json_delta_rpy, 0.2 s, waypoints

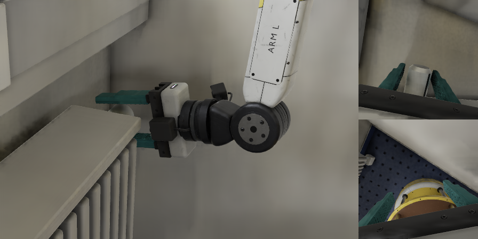R 433 -22 699, 0 0 -100, 0 -100 0, 110. L 682 348 571, 78 58 -22, -16 -16 -97, 60. Camera -34 645 937, 78 -47 -42, -49 -87 7

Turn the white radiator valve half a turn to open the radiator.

{"right": {"position": {"x": 0.1, "y": 0.7, "z": 0.1}, "rotation": {"roll": 0.0, "pitch": -0.1, "yaw": 0.0}}, "left": {"position": {"x": -0.7, "y": -0.3, "z": -2.9}, "rotation": {"roll": -6.9, "pitch": 7.1, "yaw": -0.5}}}
